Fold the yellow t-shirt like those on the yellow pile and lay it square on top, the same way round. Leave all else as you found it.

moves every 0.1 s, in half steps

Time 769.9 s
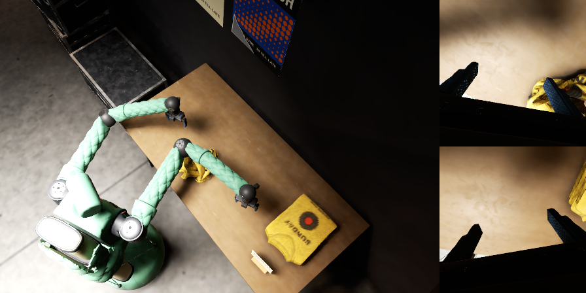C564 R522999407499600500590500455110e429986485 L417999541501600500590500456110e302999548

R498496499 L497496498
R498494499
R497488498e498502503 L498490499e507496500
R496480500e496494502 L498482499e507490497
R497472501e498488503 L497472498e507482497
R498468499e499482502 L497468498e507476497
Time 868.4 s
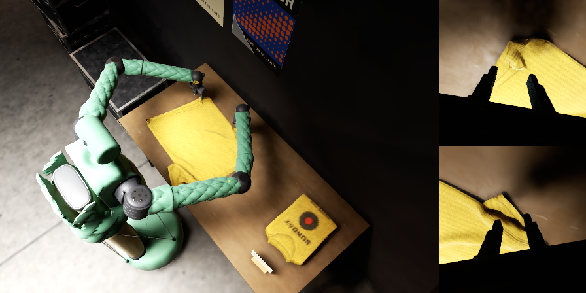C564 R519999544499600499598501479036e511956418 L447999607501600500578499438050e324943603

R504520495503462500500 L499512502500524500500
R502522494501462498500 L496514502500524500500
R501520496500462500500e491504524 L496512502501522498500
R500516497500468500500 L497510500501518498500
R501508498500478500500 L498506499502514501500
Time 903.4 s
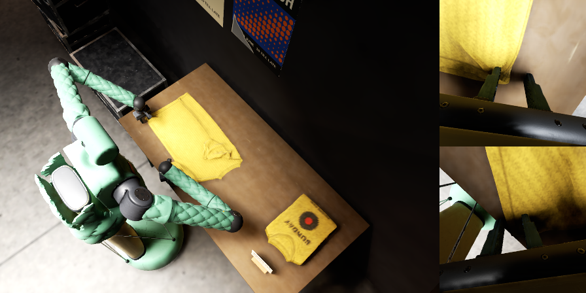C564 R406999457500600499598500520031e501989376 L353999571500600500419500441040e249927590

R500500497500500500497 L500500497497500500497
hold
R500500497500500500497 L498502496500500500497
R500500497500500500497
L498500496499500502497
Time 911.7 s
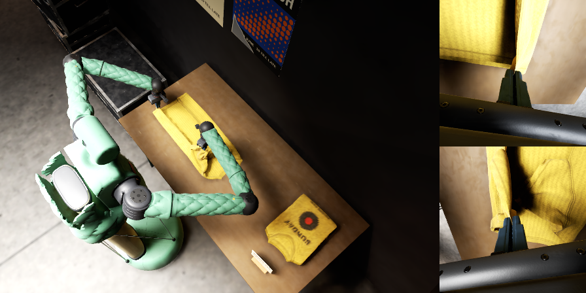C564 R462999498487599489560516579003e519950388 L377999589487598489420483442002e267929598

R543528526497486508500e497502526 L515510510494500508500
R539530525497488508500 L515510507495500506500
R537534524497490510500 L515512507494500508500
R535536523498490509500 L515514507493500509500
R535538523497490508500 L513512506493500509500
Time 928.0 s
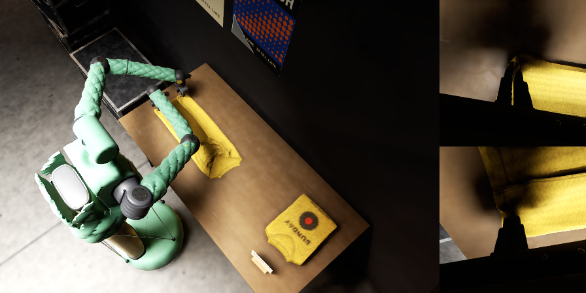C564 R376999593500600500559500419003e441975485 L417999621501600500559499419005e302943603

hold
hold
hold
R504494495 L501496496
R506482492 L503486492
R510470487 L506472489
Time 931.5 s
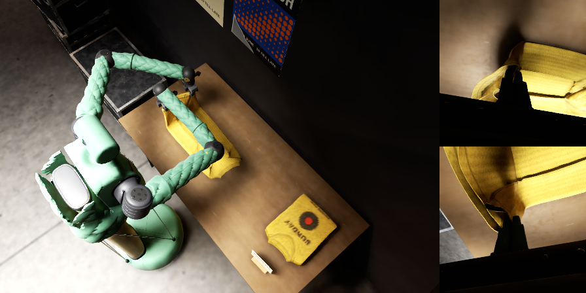C564 R398999565499600501559501419003e476963468 L439999593501600500559499420003e313931606

R540462440 L543460440
R542464441 L543462440
R543466440 L543464440
R543470440 L543468440
R546474439 L541474438e565500493
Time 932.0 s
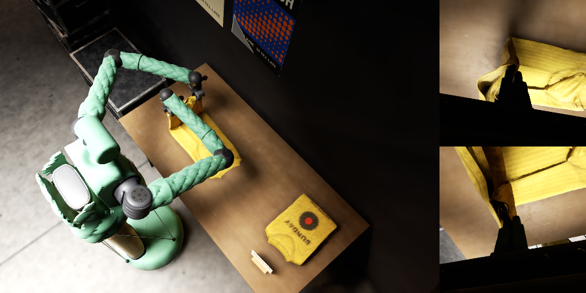C564 R409998549499600501559501419003e489961455 L450998578501600500559499420003e326929606

R547480438500500500500 L543480437e569500491
R547484435502500501500 L546484432502500501500e570504489
R545488434 L545490434e572510486
R547490435502500501500 L545494434503500502500e578510483
R545496436503500502500 L543498437503500502500e573510482
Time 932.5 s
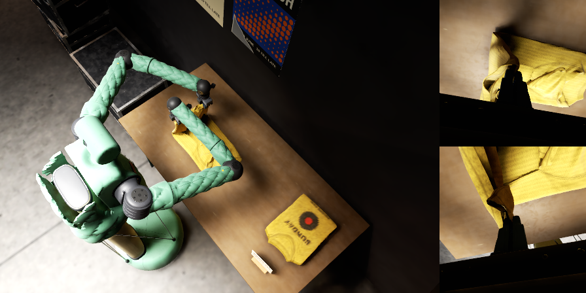C564 R422995533498600502559503419003e501960438 L462996561499600501559501420003e343929603

R544500435 L543498437e573512479
R545500434500500503500 L544498435502502501500e574508477
R544500435500500503500 L543500437503502502500e577510474
R535500446502500501500 L535500449
R527500460 L527500460
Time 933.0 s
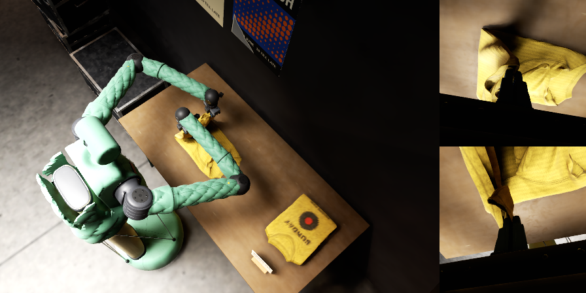C564 R433996518496600504559506419003e509960418 L473996546498600503559504419003e360930598

R512498482 L513498480
hold
R496498499
hold
L500496497502500501500
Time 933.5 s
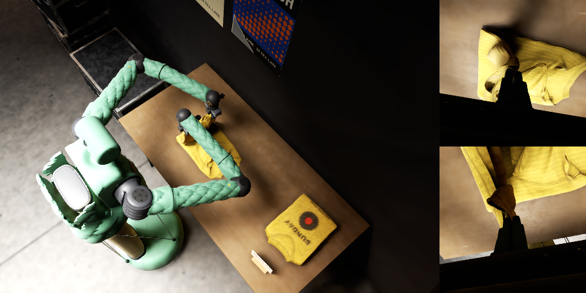C564 R434996516497600504559505419003e510960415 L474997545498600503559504419003e362931597

hold
hold
hold
hold
hold
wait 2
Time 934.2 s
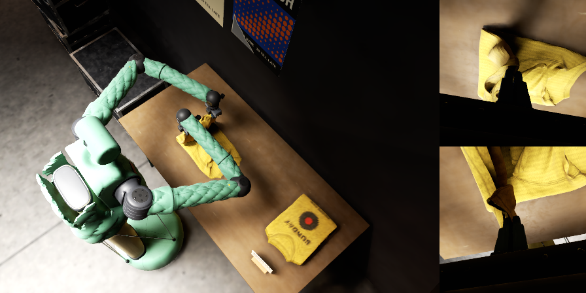C564 R434996516497600504559505419003e510960415 L474997545497600504559504419003e362930597

hold
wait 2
R507502488502500501500 L507502488
R514510476503500502500 L517508478502500501500
R523518462505500504500e513506442 L527516466505500504500
R529524454505500504500 L533522455506500505500
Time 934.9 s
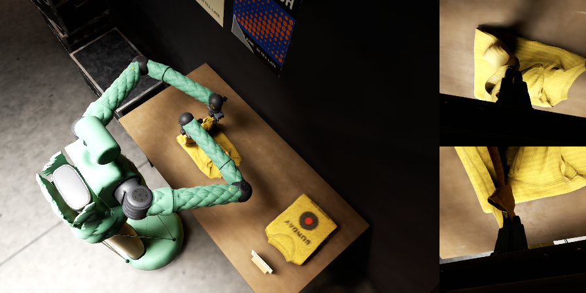C564 R438999511495600506558508419003e512961408 L478999540496600505559507419003e368932595

R533526449505500504500 L537524450508500503500
R533526449505500504500 L537522450506500502500e564514464
R531526451506500505500 L536522452505500504500e568516459
R529524451506500505500 L533524452505500504500e566516458
R530526452505500504500 L533528455505500504500
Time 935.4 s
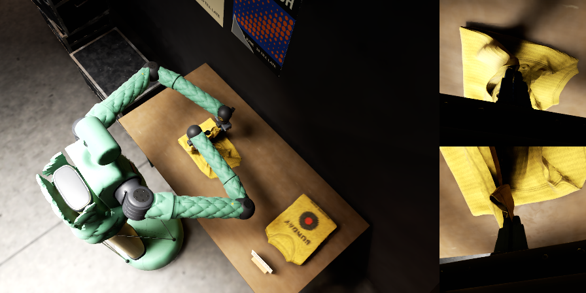C564 R446999499491599511558514420003e514964387 L488999529492599510558513420003e383934586

R530526455505500504500 L532528459506500502500
R529530457505500504500 L530532460505500504500
R529534457505500504500 L530534460505500504500
R527534460505500504500 L530534460506500502500
R524536463506500505500 L527536460508500503500e551520451
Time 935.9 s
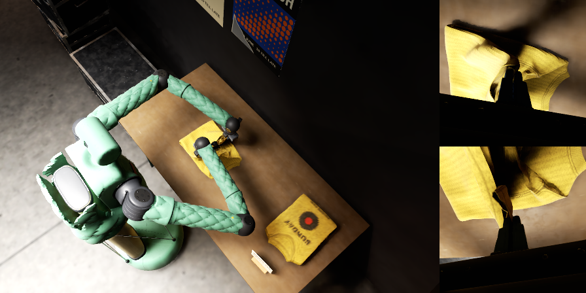C564 R454999488487598515557520421003e514965366 L497999518489598514558518421003e397940575

R523540465506500505500 L525540461506500505500e555518447
R521542463505500504500 L526542464505500504500
R523542465505500504500 L526542464505500504500
R522540466506500505500e489496443 L523542465508500503500
R523542467506500505500 L522540466508500503500
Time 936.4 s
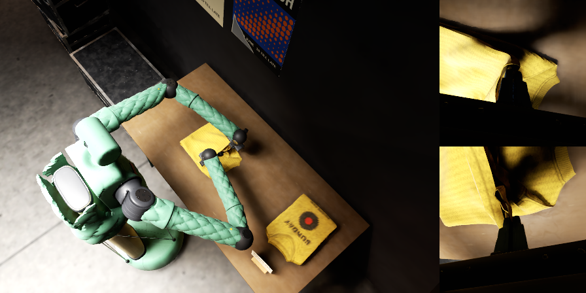C564 R462999477482596521556527422003e511966349 L505999507484596521557526422003e409944563

R522546469506500505500 L521542468506500505500
R520548472508500503500 L518548471506500505500
R518548474508500503500 L517548475508502503500
R515540478505500504500 L513538480506502502500
R508528486503500502500 L510526485503500502500
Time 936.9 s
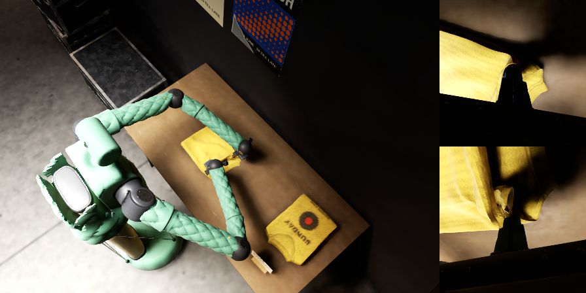C564 R467999471478594526555534424003e507966337 L510999500480594526555533424003e417951550

R503514492
R500504497 L498502499
R497498500500500500500
hold
L498496499
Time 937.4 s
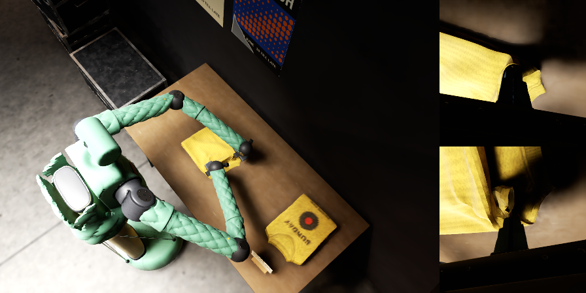C564 R468999470478594526555534424003e506967335 L510999500479594526555533424003e418952548

hold
R497496500 L497496500
R496496502 L496496502
R495496503
hold
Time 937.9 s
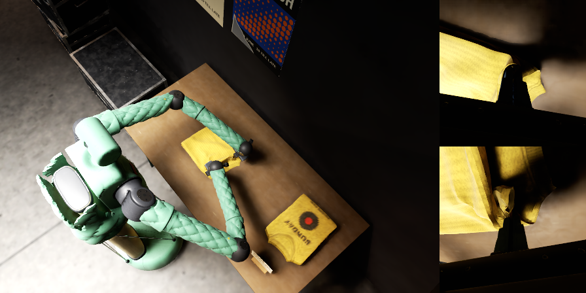C564 R467999470478594527555534424003e506967335 L510999500479594526555533424003e418952549

hold
hold
hold
R498500499503500502500 L497498500503500502500
R498502496506500505500 L498500499506500505500e521498471
R499504494511500509500 L500502497511500509500
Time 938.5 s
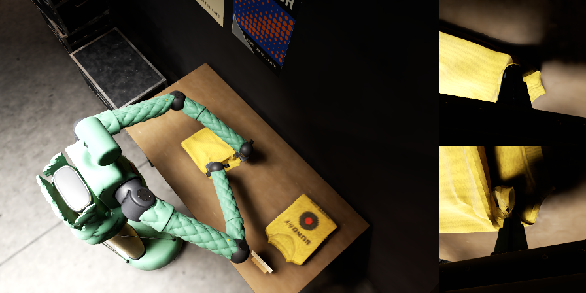C564 R468999470475592529554538425003e505967333 L511999500477593529555537425003e419952547

R498504493514500511500 L501502496514500511500
R498506493514500511500 L498506493514500511500
R498504493514500511500 L499506494515500510500
R497502498513500510500 L498502496511500509500
R497502498511500506500 L498500499509500507500
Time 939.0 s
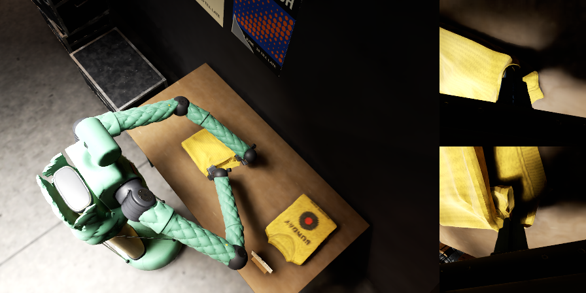C564 R468999468467585540550552431003e503966326 L511999499468586539550551430003e425952538

L497498500
hold
L497496500
R497498500
R498498499500500500513 L498496499500500500514
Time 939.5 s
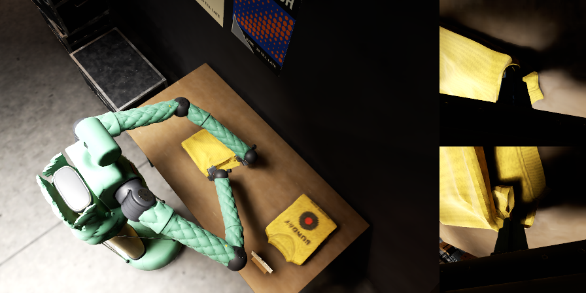C564 R468999468466585542549553431003e502966325 L511999498467585541550552431003e426952536

L498496499500500500513
hold
hold
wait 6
L494498501
hold
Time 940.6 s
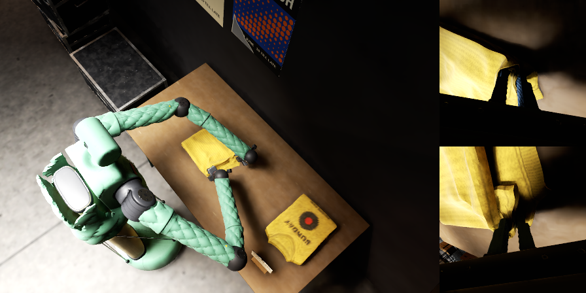C564 R468999468466584542549554431016e502966325 L511999498467585541550552431016e426952536

L496498502
hold
hold
R501492496 L501492496
R504486488e505486497 L506486489
R512480482 L511478480
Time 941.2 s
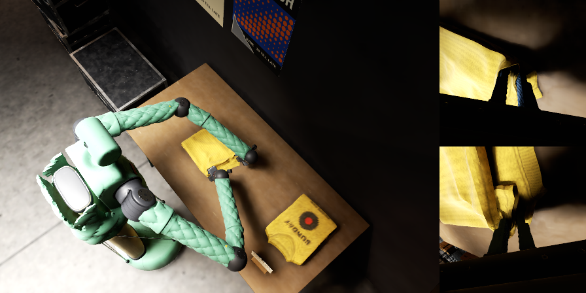C564 R469999467466584542549553431016e502964323 L512999498467585541550552431016e427952535

R516476477 L514474476
R518472474497500500500 L518468474498500499500
R516470477494500498500 L517468478497500498500e520486468
R516464480487500490500 L515468481487500490500
R514462483480500484500 L514464483481500482500
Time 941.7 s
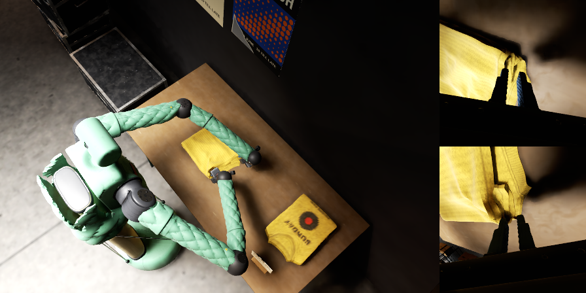C564 R474999461469587538551549429016e503958319 L517999491470588538551548429016e429948533

R511462486477500481500 L511462486475500480500
R507462488477500481500 L510462485477500481500
R507466488481500485500 L507468488481500485500
R505474491486500489500 L504474488486500489500
R503486492492500494500 L502486494492500494500
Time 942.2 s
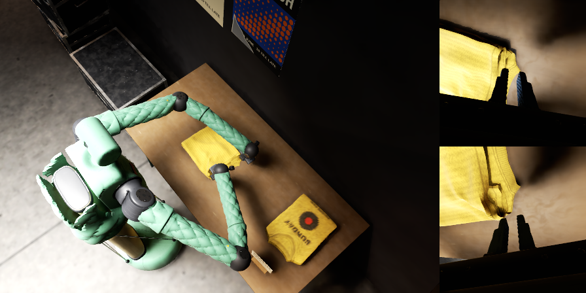C564 R477999458481596523556529422016e506954323 L520999488483596522556528422016e424947542

L500494497
hold
hold
hold
hold
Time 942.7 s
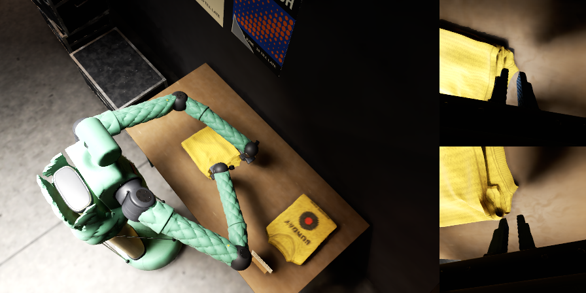C564 R477999457483596521556527422016e507954324 L520999488484597520557525422016e424947543

R494498501
R493498502
hold
hold
hold
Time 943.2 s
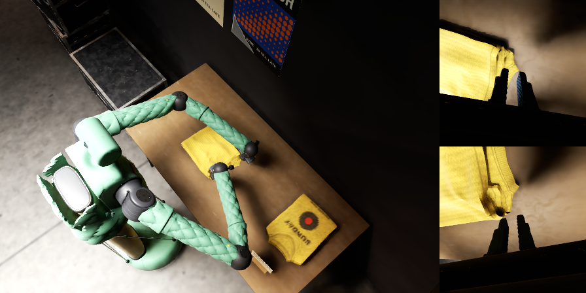C564 R477999457483596521556527422016e507954324 L520999488484597520557525422016e424947543

R496498502498500499540 L496496502499508502540
R496500502498500499540 L496496502498516503540
R495500503498500499540 L495496503495526503540
R495500503498500499540 L493498505493534505521
R495500506498500499525 L495498506493538505500e505494494
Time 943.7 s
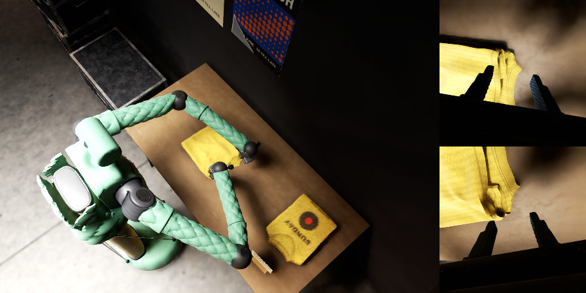C564 R476999458484597519557525422056e507955325 L520999488485597519538523411062e423947544

R495500506 L495498506493538505500e504494495
R496500505500500497500 L495496506493538505500e504498495
R496502505 L493498505492538507500e505500494
R496500505498500499500 L495496506492536507500
R495500503 L495496506493536505500
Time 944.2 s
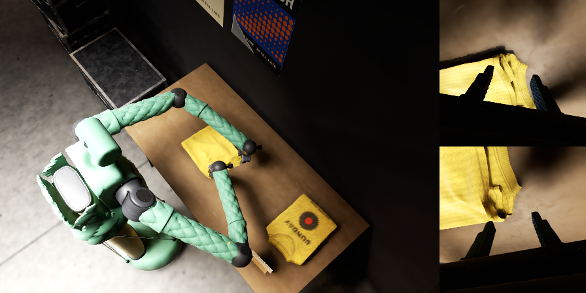C564 R476999459485597518557524421062e507956327 L519999490486597518504518402062e423944546

R495500503497500498500 L495496506493538505500
R495502503 L496496505493538505500
R495502506 L495496503493536505500
R496502505498500499500 L495496503492536507500
R495500503 L495496506492538507500
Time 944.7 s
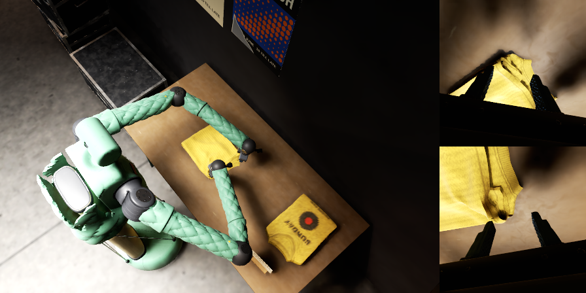C564 R475999460486598517557522421062e508957329 L518999492487598516470511405062e421943548

R493500505498500499500 L495498506493538505500e505498494
R493500505498500499500 L493498505493538505500e505496494
R496500505 L495498503495538503500
R496502505498500499500 L495500503495538503500
R495502503497500498500 L495502503495538503500
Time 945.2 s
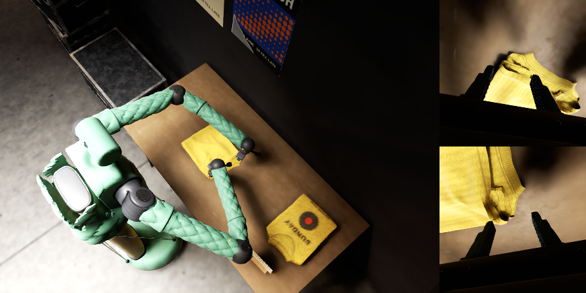C564 R475999462487598515557520421062e508959332 L518999493488598515438505421062e421941550

R493502505 L495502503493536505500
R493500505 L495500503493538505500
R493500505498500499500 L493500502495538503500e505500494
R495500503 L493500502495538503500
R496500505500500497500 L493500502495538503500
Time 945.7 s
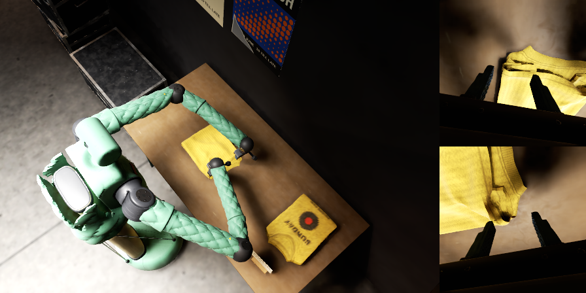C564 R474999463488598514558519420062e509960334 L517999494489598514415498447062e420941551

R496500505 L495498503493538505500
R495500506498500499500 L495500503493536505500
R496500505497500498500 L495500503495536503500
R495500503e506498515 L495500503495538503500e505500491
R493500505498500499500 L495498506495538503500
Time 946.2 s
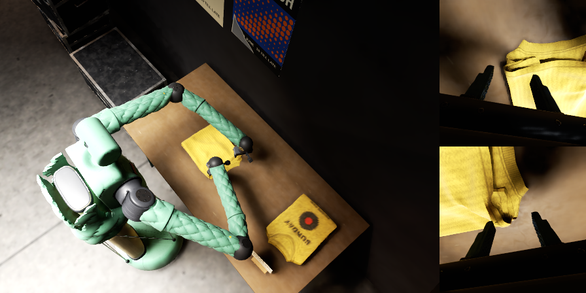C564 R473999464489599513558517420062e509960336 L516999495490599512402492480062e419940553

R493500505 L493500505495538503500
R493500505498500499500 L492502504495538503500
R495500503 L495502503495538503500
R493500505498500499500 L495502503496538502500
R493500505 L495504503496538502500e507504491
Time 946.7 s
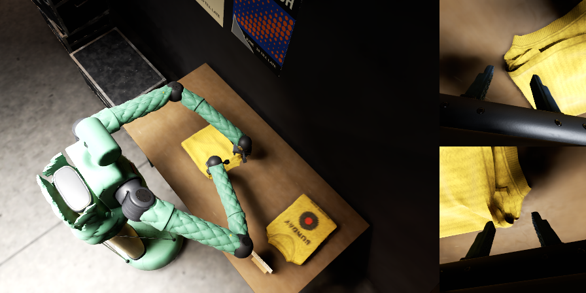C564 R472999465490599512558515420062e510961339 L516999496491599511402489515062e418940554

R495500506498500499500 L495502503495538503500
R496500505 L494500501495538503500
R496500505498500499500 L493504502496538502500
R496500505 L493504502496538502500
R493500505498500499500 L493502502495538503500
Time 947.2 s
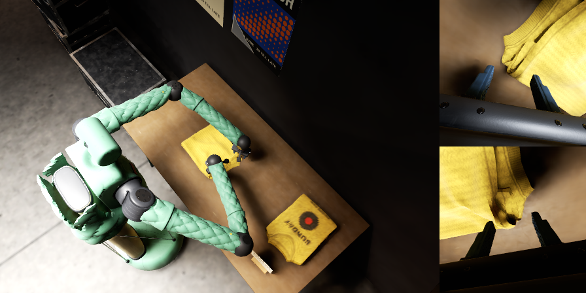C564 R472999466491599510558514420062e510962341 L515999497492599510414488549062e417939555

R493500505 L493502502495536503500e507502491
R495500503500500497500 L493502505496536502500
R496500502 L493502505496538502500
R495500503498500499500 L493502502496536502500
R495500503 L495500503498530503500
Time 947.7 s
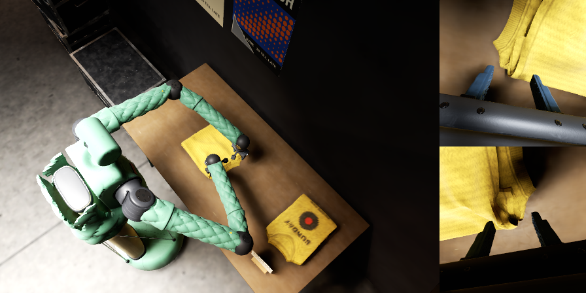C564 R471999467492599510558513420062e510963343 L514999497492599509435488575062e416939557

R495500503498500499500 L496500502499522502500
L497498500499512502500
hold
hold
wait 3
R500496500
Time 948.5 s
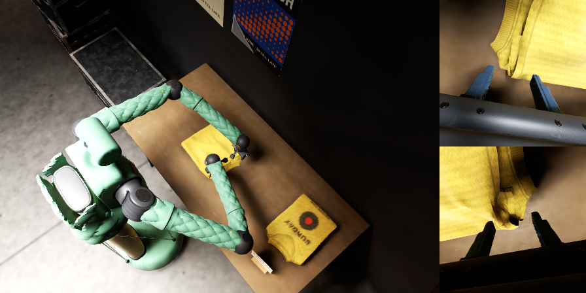C564 R471999468492599509558512420062e510963343 L514999498492599509441488580062e416939557

hold
hold
hold
R496504502500500500520 L497502500
R496510502 L497510500
R495518503 L496518499
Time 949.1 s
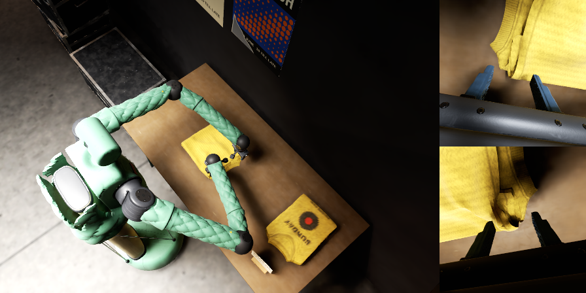C564 R471999468492599509558512420067e510964343 L514999498492599509441488580062e416940556

R493522505498500499500 L495522496
R492524504 L495524496500502497500
R492526504 L497526498
R495526503 L494526498
R496524502 L492526497e511520480
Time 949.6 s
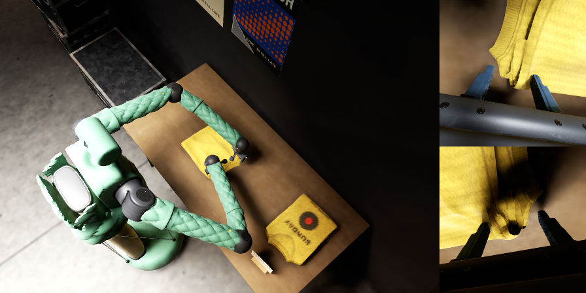C564 R470999469492599508558511420082e509968345 L514999497493599509442489580062e416944555

R496518502 L494520498
R495512503 L496512499
L496506499
R496500502 L497500500
hold
